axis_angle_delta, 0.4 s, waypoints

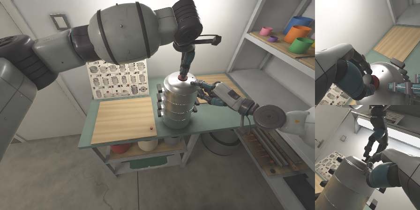R 587 -279 271, 63 37 -68, 59 34 73, 0, tips 44 96 117, 40 136 150, 7 50 81. L 678 -204 357, 0 1 -100, -93 37 1, 27, tips 23 -34 153, 34 -81 155, 9 -81 155. Base. Head -8 47. Camera 182 -10 683, 68 -10 -73, -14 -99 0

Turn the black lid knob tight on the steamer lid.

right position: 0.1 -0.2 -0.8; rotation: -0.63 0.78 0.02 1.7; thumb: 0.0 0.0 0.0; index: -0.1 -1.7 0.4; middle: 0.0 0.0 0.0
left position: 0.1 0.1 0.0; rotation: -0.03 0.01 -1.00 40.5; gripper: 1.2; thumb: 0.0 -1.3 -0.4; index: -0.1 0.7 -0.2; middle: 0.0 0.8 -0.3
base: 0.0 0.0 0.0
